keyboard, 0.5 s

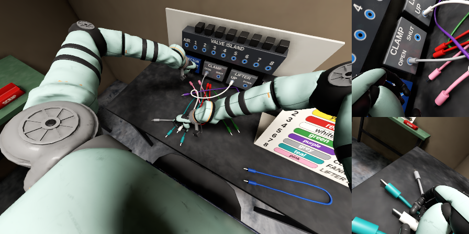R -5 535 232, -15 97 -21, -82 0 57, 10, tips 15 23 90, 15 55 91, 5 37 62. L 53 469 538, -10 96 25, -85 5 -53, 14, tips 14 -20 90, 14 -59 91, 6 -36 62. Base. Head 30 56. Camera 536, -4 87 49, 100 5 0

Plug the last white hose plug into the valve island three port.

R> x7 thumb 0 5 0 index 1 -4 1
